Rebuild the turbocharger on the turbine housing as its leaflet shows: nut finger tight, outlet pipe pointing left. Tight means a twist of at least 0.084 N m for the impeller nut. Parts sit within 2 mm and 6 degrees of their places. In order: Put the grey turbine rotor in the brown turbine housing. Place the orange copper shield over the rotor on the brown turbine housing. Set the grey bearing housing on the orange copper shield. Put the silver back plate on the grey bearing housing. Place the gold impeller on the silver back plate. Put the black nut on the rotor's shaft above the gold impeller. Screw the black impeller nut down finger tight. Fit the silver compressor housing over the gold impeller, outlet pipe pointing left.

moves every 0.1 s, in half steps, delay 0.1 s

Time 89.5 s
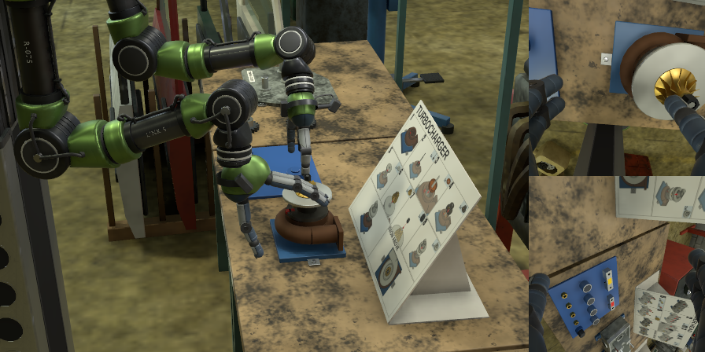C529 R507703579565576489576437514126t500425646i512574647m488574647e403672600 L516717669500600500514500401095t500554646i512442647m488442647e430670705

L484500472500490500500t500505500
L467498482500492500500t500506499
L459498494500492500500t500505499
L461500500500494500500t500505499
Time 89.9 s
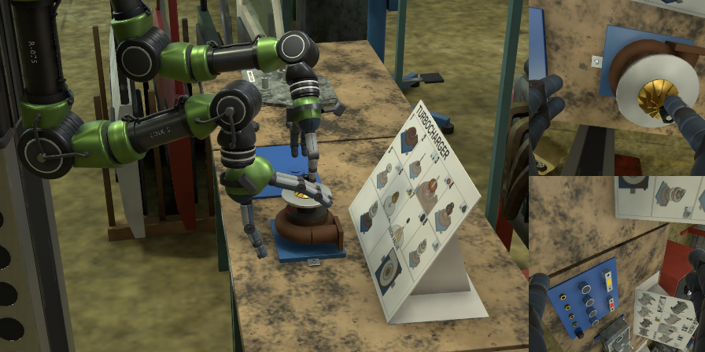C529 R508703579564576489577437514126t500425646i512574647m488574647e402672600 L517717664500600500520500402096t500556646i512442647m488442647e430670704

L464500509500494500500
L469500518500494500500
L483500526500494500500t500495501
L496500533500494500500t500494501
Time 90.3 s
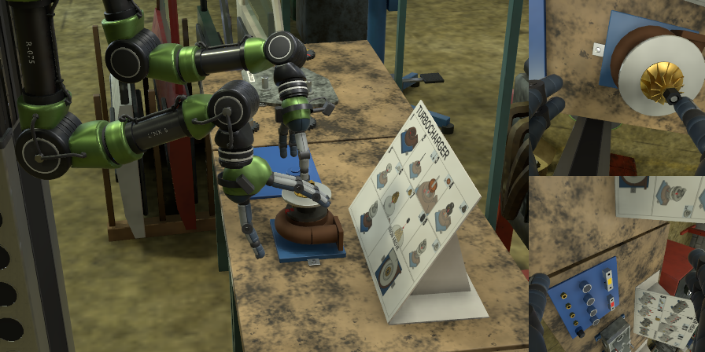C529 R507703578564576490576437514126t500425646i512574647m488574647e402672600 L511717664500600500524500403105t500564645i512442647m488442647e425671706

L514500529500492500500t500493501
L527498523500492500500t500493501
L538498506502490499500t500495501
L538498490502490499500
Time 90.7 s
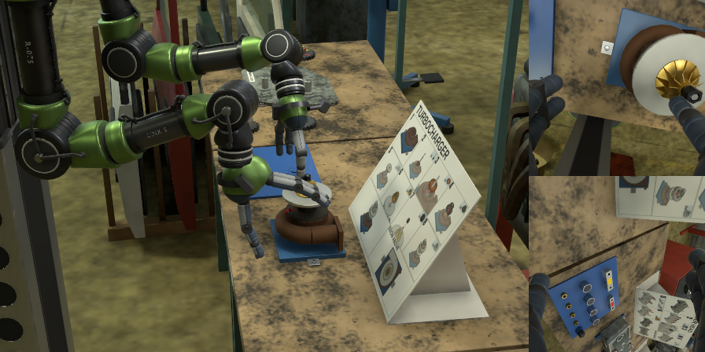C529 R507703579565576490576437514126t500425646i512574647m488574647e403672600 L511718668500600500526500404098t500557646i512442647m488442647e424671706

L517500474500490500500
L499496466500492500500t500503500
L479496471500492500500
L466496481500492500500t500504499
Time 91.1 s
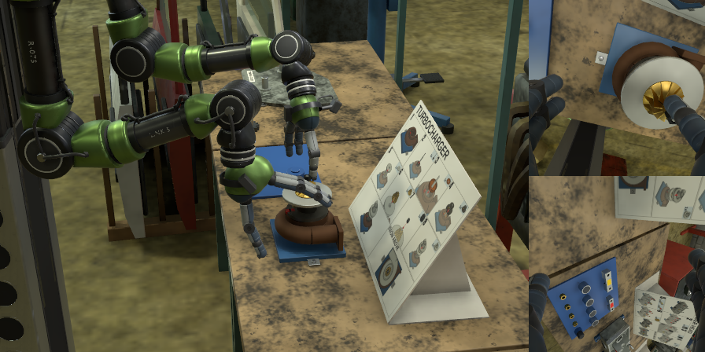C529 R508703579564576489577437514126t500425646i512574647m488574647e403672600 L516718666500600500532500405096t500555646i512442647m488442647e427670705

L463498492499492498500
L462498501500494500500t500502500
L465500511500494500500t500498500
L471500521500494500500
